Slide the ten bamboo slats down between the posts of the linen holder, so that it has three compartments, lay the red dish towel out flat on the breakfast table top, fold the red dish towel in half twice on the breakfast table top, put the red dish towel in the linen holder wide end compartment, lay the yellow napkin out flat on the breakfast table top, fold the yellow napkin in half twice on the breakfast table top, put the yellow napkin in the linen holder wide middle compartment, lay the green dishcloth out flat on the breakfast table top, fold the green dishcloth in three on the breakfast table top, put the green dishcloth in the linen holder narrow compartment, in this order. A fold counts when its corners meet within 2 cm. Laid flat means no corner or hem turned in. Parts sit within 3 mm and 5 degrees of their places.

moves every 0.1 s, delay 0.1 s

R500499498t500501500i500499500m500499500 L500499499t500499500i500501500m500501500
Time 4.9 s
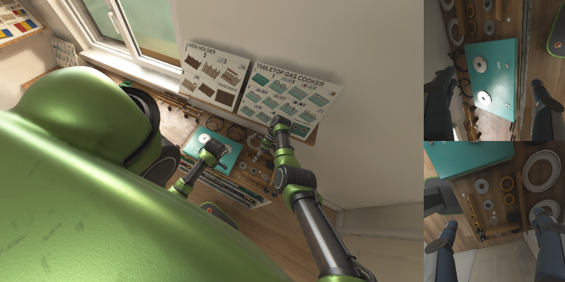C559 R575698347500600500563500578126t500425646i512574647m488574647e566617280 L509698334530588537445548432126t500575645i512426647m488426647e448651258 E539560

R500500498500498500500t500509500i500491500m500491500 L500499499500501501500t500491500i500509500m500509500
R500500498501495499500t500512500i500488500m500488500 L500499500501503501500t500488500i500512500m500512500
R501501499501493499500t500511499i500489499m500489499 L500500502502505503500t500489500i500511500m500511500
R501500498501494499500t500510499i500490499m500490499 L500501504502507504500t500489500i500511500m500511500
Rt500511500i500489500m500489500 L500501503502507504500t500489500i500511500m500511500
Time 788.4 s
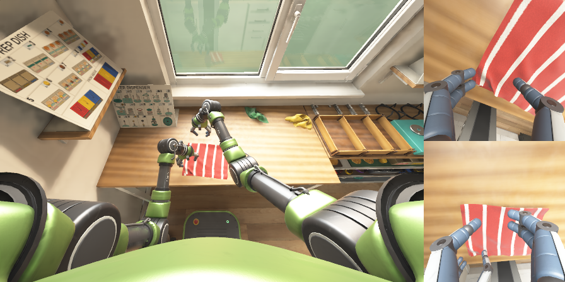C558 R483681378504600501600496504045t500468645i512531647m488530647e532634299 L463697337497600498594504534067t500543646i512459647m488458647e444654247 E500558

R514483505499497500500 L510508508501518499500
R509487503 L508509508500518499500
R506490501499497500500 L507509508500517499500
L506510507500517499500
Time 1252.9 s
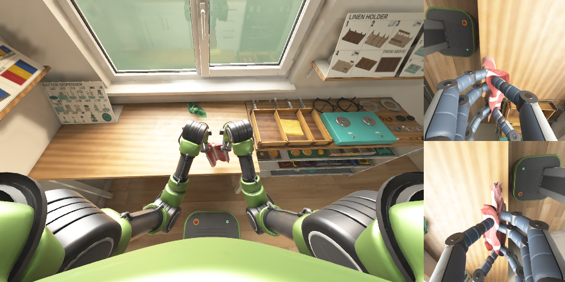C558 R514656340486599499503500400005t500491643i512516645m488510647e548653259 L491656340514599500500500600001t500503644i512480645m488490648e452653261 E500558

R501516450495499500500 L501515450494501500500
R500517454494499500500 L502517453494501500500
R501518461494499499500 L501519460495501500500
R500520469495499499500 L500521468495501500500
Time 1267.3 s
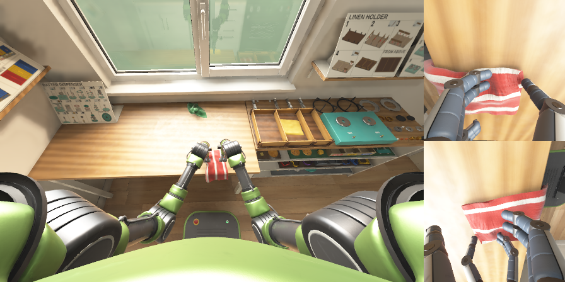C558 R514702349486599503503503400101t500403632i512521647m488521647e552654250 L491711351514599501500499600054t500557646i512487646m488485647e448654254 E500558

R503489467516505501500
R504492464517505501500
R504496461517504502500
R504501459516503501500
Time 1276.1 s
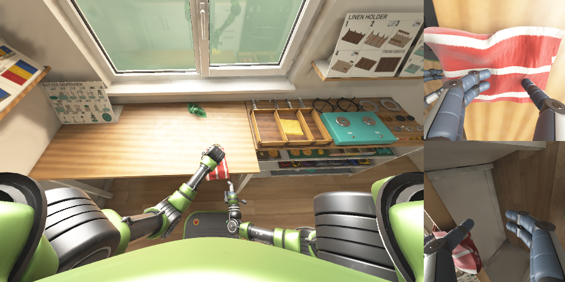C558 R524734305489568573489572431054t500457645i512528647m488528647e588647236 L507711346507600500500500600054t500557646i512485646m488485647e452653258 E500558

R485522514512502500500t500512500
R484522518512502500500t500506499i500495499m500494499
R485521521512502500500t500502500i500501500m500500499
R487518520510502500500t500502500i500501500m500501500
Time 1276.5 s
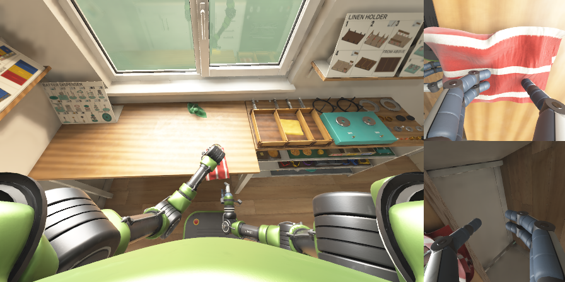C558 R519741310490557581487580442040t500469645i512526646m488526646e573652241 L507711346507600500500500600054t500557646i512485646m488485647e452653258 E500558

R490513517508502499500
R493508511505501499500
hold
hold
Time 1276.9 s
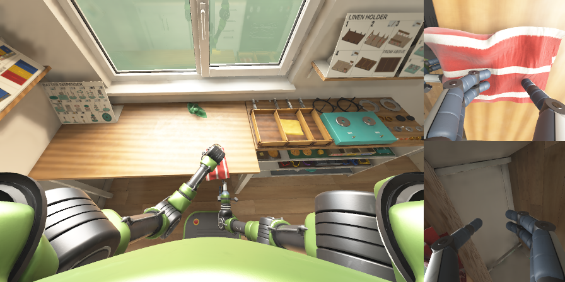C558 R516745315492550586487585450040t500470645i512527647m488528647e554654246 L507711346507600500500500600054t500557646i512485646m488485647e453653258 E500558

hold
hold
hold
R501498494499500500500
R502496488498500499500 L498501499
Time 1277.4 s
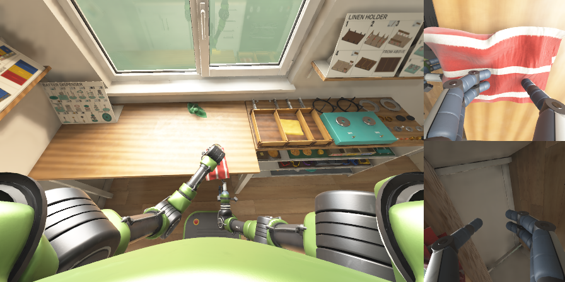C558 R516745316492550587487585450040t500471645i512528647m488528647e552654246 L507711346507600500500500600054t500557646i512485646m488485647e453653258 E500558

R504492480497500499500 L498501498
R505489475496499498500
R505487473495499497500
R505485474495499497500 L499501498
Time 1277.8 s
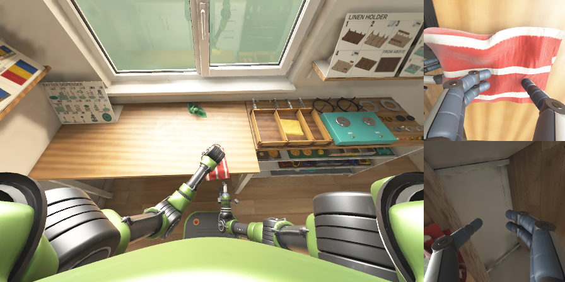C558 R517743311493552585487584448040t500471645i512528647m488528647e560654244 L507711346507600500500500600054t500557646i512486646m488485647e452653258 E500558

R504483479495499497500 L499501497
R503481485495499498500
R501479491494499498500 L499501497
R500477496494499499500 L499501497
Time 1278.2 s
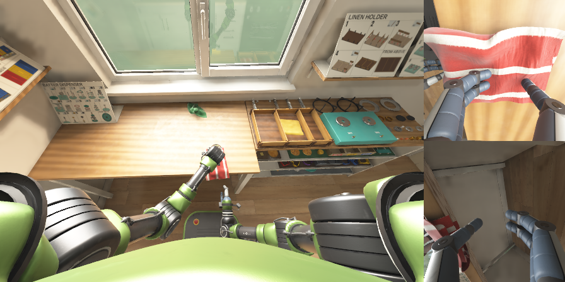C558 R518739304493557582491581443040t500471645i512528647m488528647e572653245 L507711346507600500500500600054t500557646i512487646m488485647e452653258 E500558

R500475500495499499500 L498501497
R500473503495499500500 L498501497
R500471506495500500500 L498501497
R499469509495500500500 L498502496
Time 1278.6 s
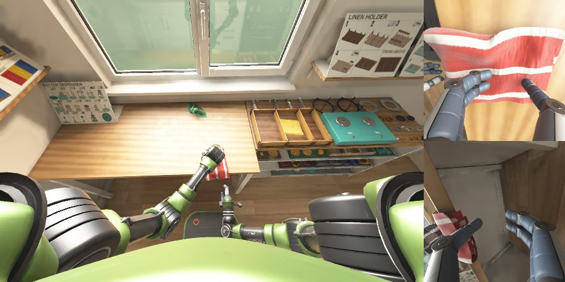C558 R519731303494562578492578437040t500471645i512528647m488528647e582650244 L507711345507600500500500600053t500557646i512487646m488485647e452653258 E500558

R500472510496500500500
R501476510 L498501497
R501485507499499500500
R500491504
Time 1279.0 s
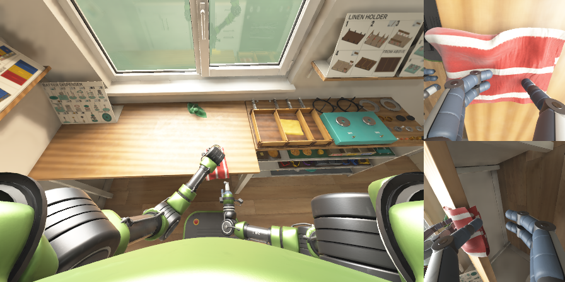C558 R519723306494567574492574433040t500471645i512528647m488528647e588647239 L506711345507600500500500600053t500557646i512488645m488486646e452653257 E500558

hold
hold
hold
hold
R500500499t500477500i500487500m500487500
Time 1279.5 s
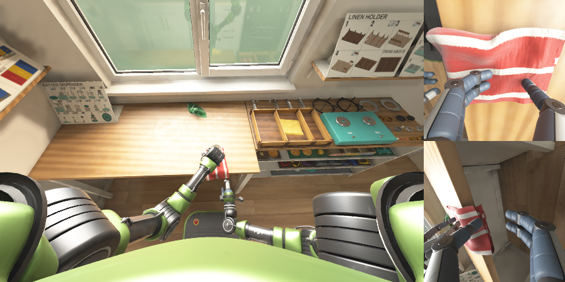C558 R519721307493567574493574433040t500471645i512528647m488528647e589647237 L506711345507600500500500600053t500557646i512488645m488486646e452653257 E500558

Rt500471500
hold
hold
hold
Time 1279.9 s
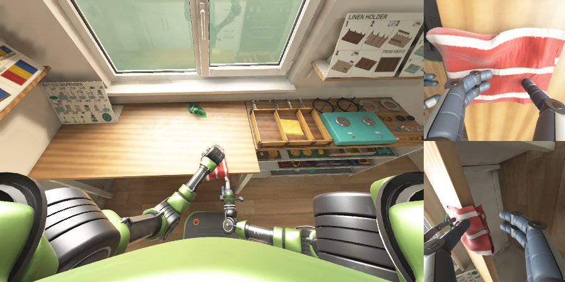C558 R519721307493567574493574433054t500445646i512516647m488516647e590647237 L506711345507600500500500600053t500557646i512488645m488486646e452653257 E500558

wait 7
R499500499
hold
hold
R499498504
R499497509
R498495516
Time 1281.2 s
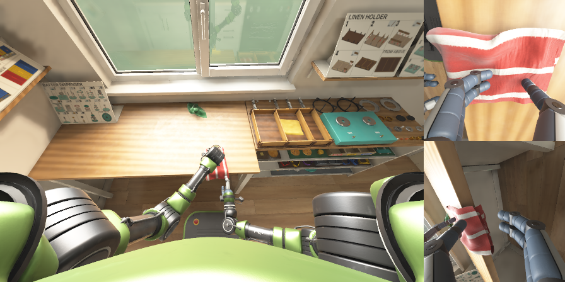C558 R519721307493567574493574433056t500442645i512515646m488515647e589647237 L506711345507600500500500600053t500557646i512488645m488486646e452653257 E500558

R498495520
R497495522
R498497522501500500500
R499498520502500500500
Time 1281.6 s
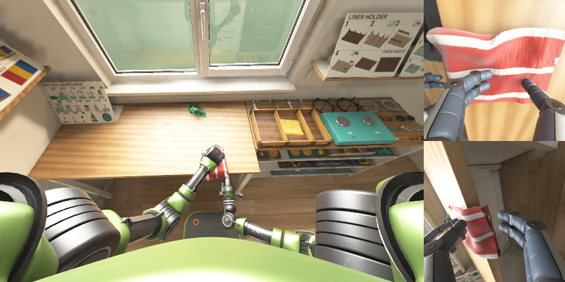C558 R518720313493567574493574433056t500442645i512515646m488515647e587647232 L506711345507600500500500600053t500557646i512488645m488486646e452653257 E500558

R500499518
R501498514503500500500
R501498511
R501496506503501500500
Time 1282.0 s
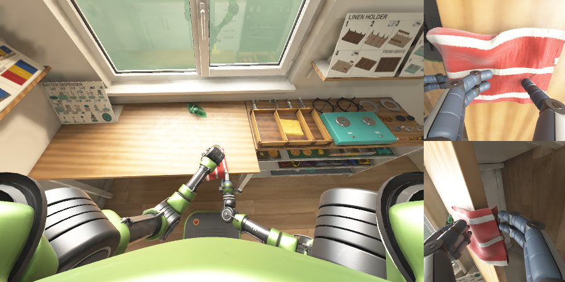C558 R518719319493565575492575434056t500442645i512515646m488515647e582648228 L506711345507600500500500600053t500557646i512488645m488486646e452653257 E500558

R500494503503501500500
R499492501504501500500
R499490500504500500500
R500489499
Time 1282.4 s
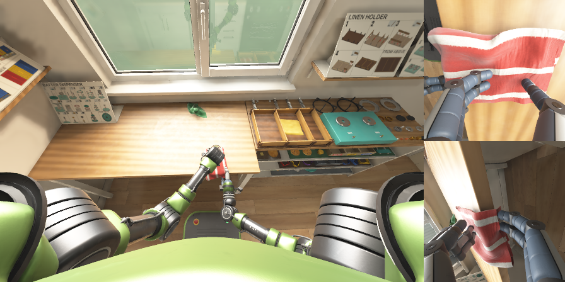C558 R519718321494563577492577436056t500442645i512515646m488515647e581649228 L506711345507600500500500600053t500557646i512488645m488486646e452653257 E500558

R500489498503500500500
R500490497503500500500
R500491496
R500492497502500500500
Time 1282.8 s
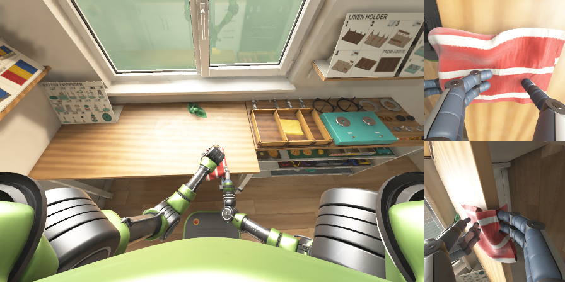C558 R519714321494560579492579439056t500442645i512515646m488515647e582648228 L506711345507600500500500600053t500557646i512488645m488486646e452653257 E500558

R499494497
hold
R499498499501500500500
R499499499
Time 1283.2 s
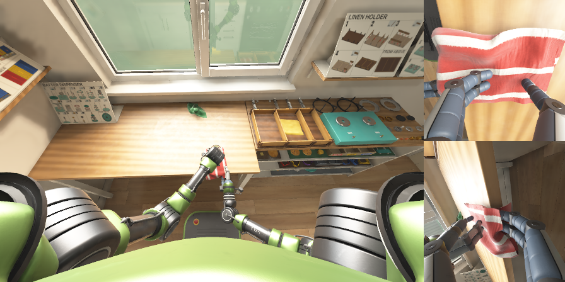C558 R519712320493559580492580440056t500442645i512515646m488515647e584648228 L506711345507600500500500600053t500557646i512488645m488486646e452653257 E500558

hold
hold
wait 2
R500498499
R500496498
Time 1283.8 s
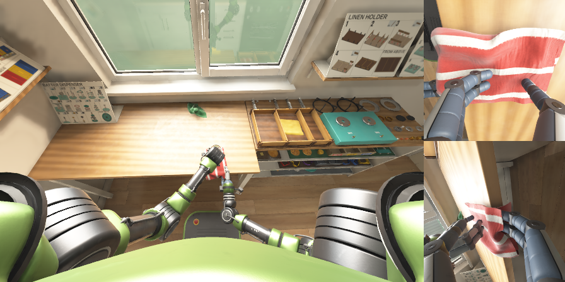C558 R518712320493559581492580441056t500442645i512515646m488515647e584648229 L506711345507600500500500600053t500557646i512488645m488486646e452653257 E500558

R500495498
R499495498
hold
hold
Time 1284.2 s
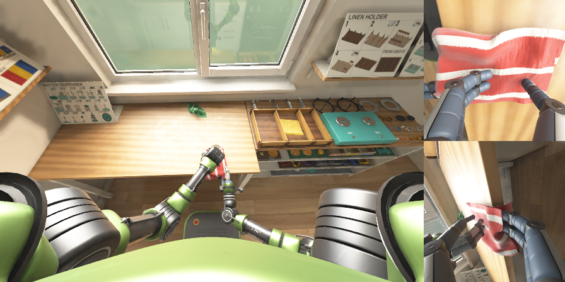C558 R518711320493559581492580441056t500442645i512515646m488515647e584648228 L506711345507600500500500600053t500557646i512488645m488486646e452653257 E500558

R499498499
hold
hold
hold
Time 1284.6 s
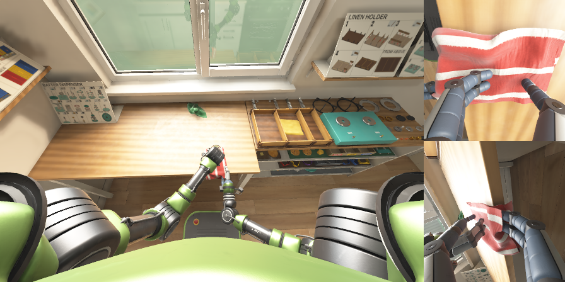C558 R518711320493559581492580441056t500442645i512515646m488515647e585647228 L506711345507600500500500600053t500557646i512488645m488486646e452653257 E500558

hold
Rt500508500i500498500m500498500
Rt500528500
Rt500524502
Rt500524500
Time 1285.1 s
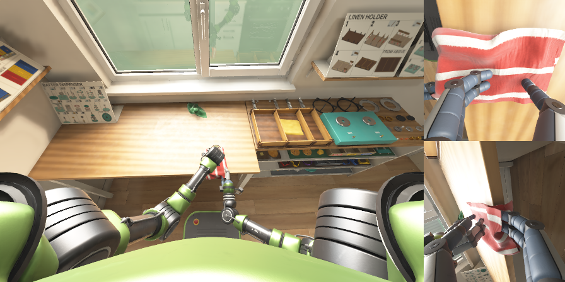C558 R518711320493559581492580441038t500459646i512513646m488513647e585647228 L506711345507600500500500600053t500557646i512488645m488486646e452653257 E500558

Rt500521499
Rt500522497
Rt500521496
Rt500518496
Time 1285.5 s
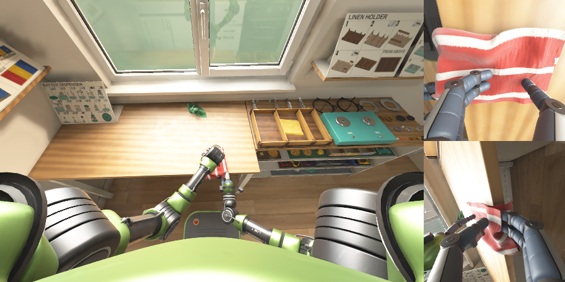C558 R518711320493559581492580441011t500485645i512513646m488513647e585647228 L506711345507600500500500600053t500557646i512488645m488486646e452653257 E500558

hold
hold
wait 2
Rt500498503i500495500m500495500
Rt500499503
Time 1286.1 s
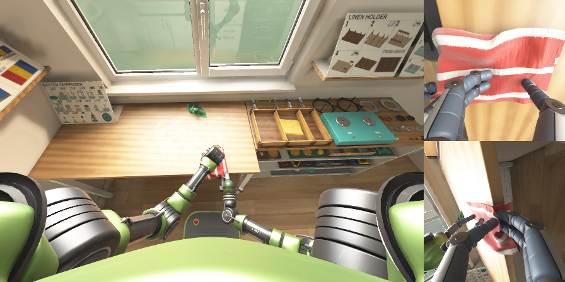C558 R518711320493559581492580441000t500498643i512514647m488514647e585647228 L506711345507600500500500600053t500557646i512488645m488486646e452653257 E500558

Rt500500502i500494499m500494499
Rt500503500i500493499m500494499
Rm500494500
R499496500497500500500t500501499i500493499m500494499
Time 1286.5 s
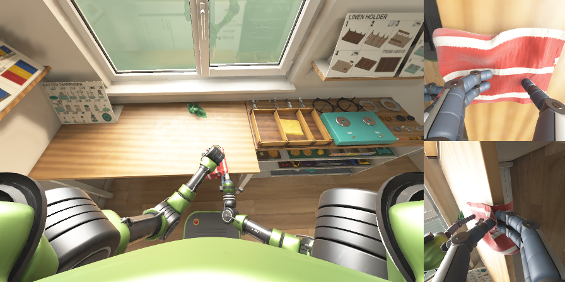C558 R518711320493559581492580441000t500495646i512510648m488510647e585647228 L506711345507600500500500600053t500557646i512488645m488486646e452653257 E500558

R498491500494500500500i500492499m500492499
R498488501492500500500t500502499i500492499m500492499
R497487501491499500500i500496498m500496498
R498487501491499500500t500516493i500488494m500488494
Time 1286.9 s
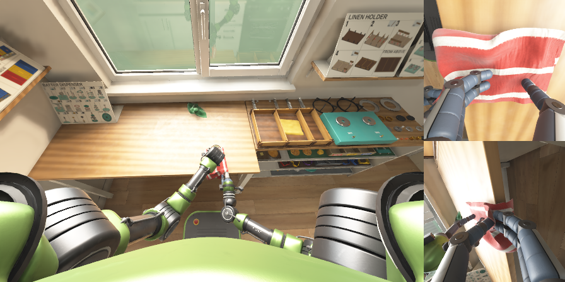C558 R518708320493563577492577436000t500492647i512506648m488506649e586647227 L506711345507600500500500600053t500557646i512488645m488486646e452653257 E500558

R497487501491499500500t500527485i500480489m500480489
R498490500494499500500t500533478i500474485m500474485
hold
Rt500531479
